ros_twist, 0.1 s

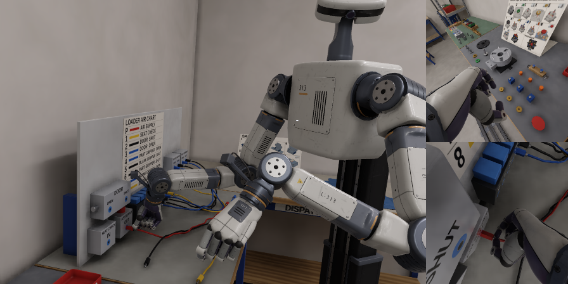R 558 -355 45, 55 10 -83, -54 -72 -44, 0, tips 17 35 107, 19 50 109, 6 46 62, -10 43 56, -22 42 51. L 524 198 228, 20 -29 -93, -82 -57 0, 18, tips 17 -24 106, 17 -70 107, 6 -44 74, -10 -40 66, -22 -39 60. Base. Camera 804 788 574, -41 -90 -16, -91 41 7

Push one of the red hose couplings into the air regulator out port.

right_twist: {linear: {x: 0.000, y: 0.000, z: 0.000}, angular: {x: 0.00, y: 0.00, z: 0.00}}
right_gripper: {position: 0.000}
right_thumb: {thumb_x: 0.000, thumb_y: -0.051, thumb_z: 0.030}
right_index: {index_x: -0.010, index_y: 0.080, index_z: 0.040}
right_middle: {middle_x: 0.000, middle_y: 0.002, middle_z: 0.028}
right_ring: {ring_x: 0.001, ring_y: -0.013, ring_z: 0.022}
right_little: {little_x: 0.000, little_y: 0.000, little_z: 0.000}
left_twist: {linear: {x: 0.000, y: 0.000, z: 0.000}, angular: {x: 0.00, y: 0.00, z: 0.00}}
left_gripper: {position: 0.019}
left_thumb: {thumb_x: 0.000, thumb_y: 0.000, thumb_z: 0.000}
left_index: {index_x: 0.000, index_y: 0.000, index_z: 0.000}
left_middle: {middle_x: 0.000, middle_y: 0.000, middle_z: 0.000}
left_ring: {ring_x: 0.000, ring_y: 0.000, ring_z: 0.000}
left_little: {little_x: 0.000, little_y: 0.000, little_z: 0.000}
cmd_vel: {linear: {x: 0.000, y: 0.000}, angular: {z: 0.00}}
